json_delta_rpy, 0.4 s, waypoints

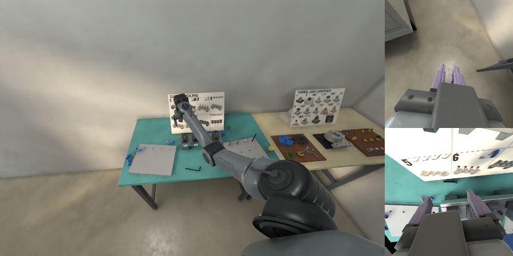R 532 -636 995, 3 -9 -100, -81 -58 3, 87. L 531 294 1060, 60 11 -79, 3 -99 -12, 20. Base. Head -65 46. Camera 194 -73 1631, 29 -63 -72, -91 -42 0

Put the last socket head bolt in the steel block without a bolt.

{"right": {"position": {"x": -8.4, "y": -12.3, "z": -76.0}, "rotation": {"roll": 5.0, "pitch": 1.5, "yaw": -5.3}}, "left": {"position": {"x": -0.1, "y": 0.0, "z": -0.1}}, "base": {"forward": -0.1, "left": 0.1, "turn_left": 0.0}}
